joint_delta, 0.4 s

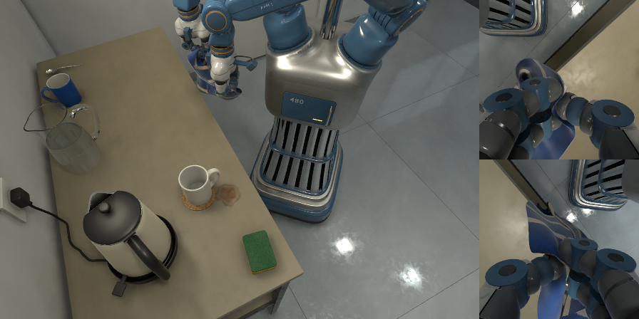R joints 34 -7 -2 135 -22 46 -114, 231 -364 992, -5 5 -100, -6 100 5, 0, tips 0 -7 111, 16 8 114, -16 9 114. L joints -32 58 31 83 -41 68 -98, 363 -221 994, 0 0 -100, 100 7 0, 0, tips 0 9 111, 17 -7 114, -16 -7 114. Torso joints 167. Camera 951 52 1584, -51 -22 -83, -33 94 -4

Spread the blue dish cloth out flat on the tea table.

R502470499518511527523501t500504497i499495497m501496497 L506480513530500499479501t500495497i498504497m501505497
